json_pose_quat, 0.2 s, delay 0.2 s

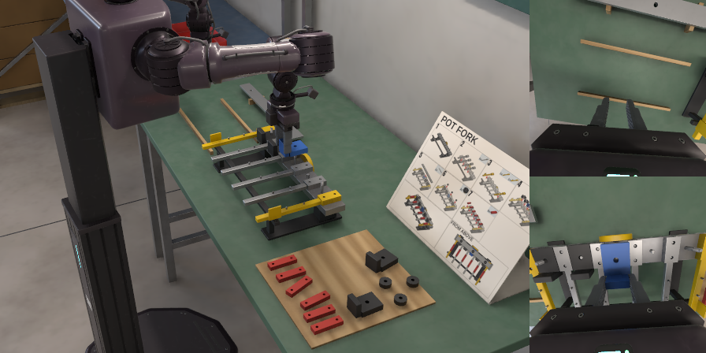R 424 -99 137, 0 0 -100, -9 -100 0, 39. L 404 373 149, 0 0 -100, 1 -100 0, 31. Base. Camera -396 -1476 1084, 40 73 -55, 87 -50 -3
{"right": {"position": [0.424, -0.099, 0.137], "rotation": [0.001, 0.999, -0.045, 0.000], "gripper": 0.039}, "left": {"position": [0.404, 0.373, 0.149], "rotation": [0.001, 1.000, 0.007, -0.001], "gripper": 0.031}, "base": [0.000, 0.000, 0.000]}

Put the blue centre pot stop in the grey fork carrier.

{"right": {"position": [0.423, -0.100, 0.117], "gripper": 0.000}, "left": {"rotation": [0.000, 1.000, 0.007, -0.001]}}
